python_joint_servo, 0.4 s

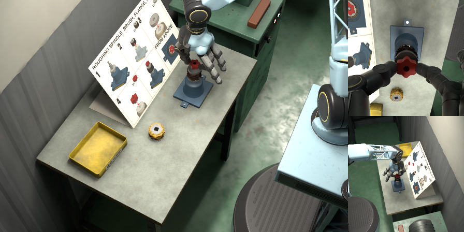R joints 59 32 66 123 -40 50 -146, 573 -50 177, 0 0 -100, -100 5 0, 29, tips 0 -27 175, 30 96 176, 0 26 178, -30 108 170. Torso joints 471. Camera 135 1018 1656, 23 -48 -85, -90 -43 0
arm.servo_j([1.027, 0.561, 1.150, 2.148, -0.690, 0.873, -2.543])
arm.gripper.move(0.029)
arm.move_thumb(0.000, -0.027, 0.175)
arm.move_index(0.030, 0.096, 0.176)
arm.move_middle(0.000, 0.026, 0.178)
arm.move_ring(-0.030, 0.108, 0.170)
torso.move(0.471)

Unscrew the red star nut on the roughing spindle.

arm.servo_j([1.027, 0.560, 1.149, 2.148, -0.691, 0.871, -2.542])
arm.gripper.move(0.051)
arm.move_thumb(0.000, -0.038, 0.175)
arm.move_index(0.030, 0.113, 0.167)
arm.move_middle(0.000, 0.036, 0.177)
arm.move_ring(-0.030, 0.119, 0.162)
